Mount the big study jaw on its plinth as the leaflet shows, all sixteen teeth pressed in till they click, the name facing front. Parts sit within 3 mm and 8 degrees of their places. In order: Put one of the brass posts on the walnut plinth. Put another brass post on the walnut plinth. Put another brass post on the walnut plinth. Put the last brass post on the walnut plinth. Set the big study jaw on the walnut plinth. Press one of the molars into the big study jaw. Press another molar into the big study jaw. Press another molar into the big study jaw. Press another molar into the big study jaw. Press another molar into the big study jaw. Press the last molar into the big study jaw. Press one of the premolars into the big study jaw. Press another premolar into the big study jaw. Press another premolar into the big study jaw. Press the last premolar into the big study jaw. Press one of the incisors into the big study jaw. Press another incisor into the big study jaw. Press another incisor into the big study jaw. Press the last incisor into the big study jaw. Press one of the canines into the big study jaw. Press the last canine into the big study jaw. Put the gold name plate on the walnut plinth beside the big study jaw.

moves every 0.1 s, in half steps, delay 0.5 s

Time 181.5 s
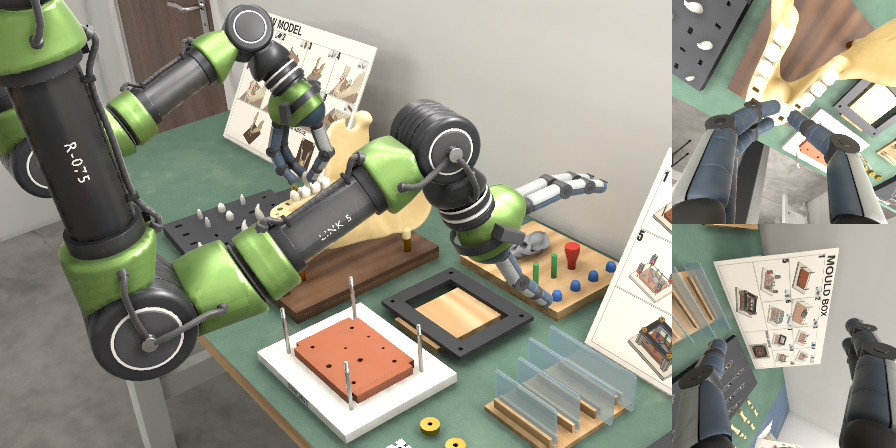C530 R551638469580549534541413527126t500425646i512574647m488574647e437621423 L471654559500600502591501459010t500512645i512488645m488482647e385619522

hold
hold
hold
hold
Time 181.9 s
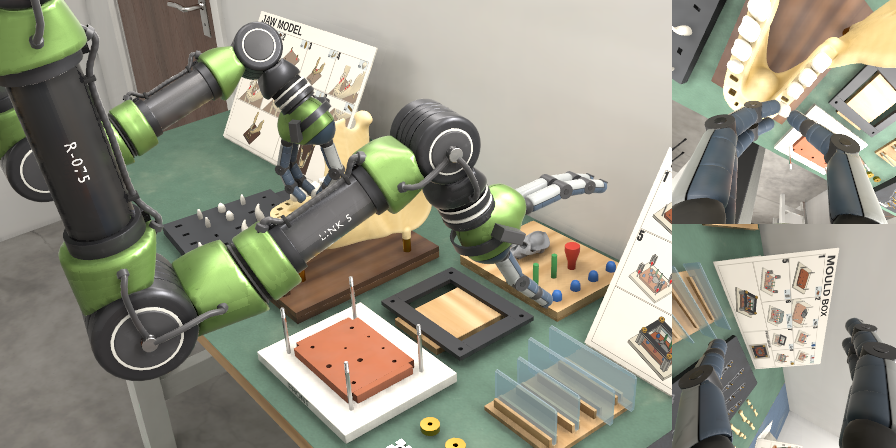C530 R551638469580549534541413527126t500425646i512574647m488574647e437621423 L474659554500600501591501459010t500512645i512488645m488482647e384619520

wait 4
L499504499
L499508499500502500500
L499510499
L499508499
L499508499
L499508499
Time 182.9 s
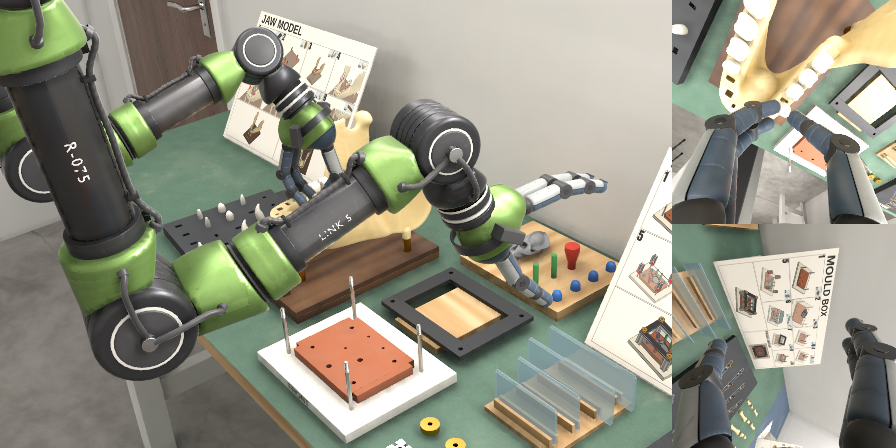C530 R551638469580549534541413527126t500425646i512574647m488574647e437621423 L474660554500600501591500459010t500512645i512488645m488482647e383619519

L499508499
L499508499
hold
L497504500
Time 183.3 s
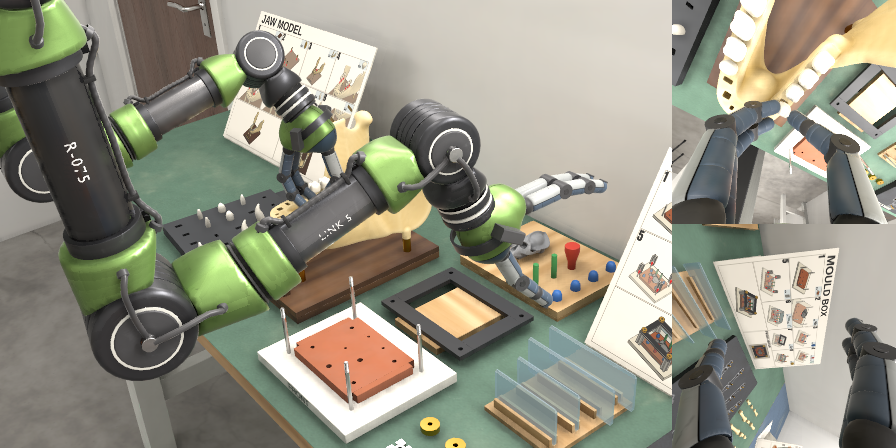C530 R551638469580549534541413527126t500425646i512574647m488574647e437621423 L474662554500600501591500458010t500512645i512488645m488482647e383619519

hold
hold
L499500499
hold
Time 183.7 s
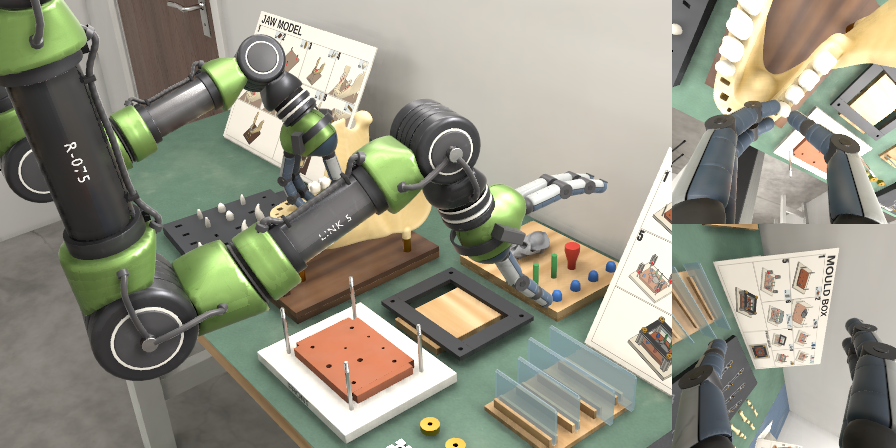C530 R551638469580549534541413527126t500425646i512574647m488574647e437621423 L474663554500600501591501458010t500512645i512488645m488482647e383619519

hold
L499502499
L499506499
L497510497
L496510499
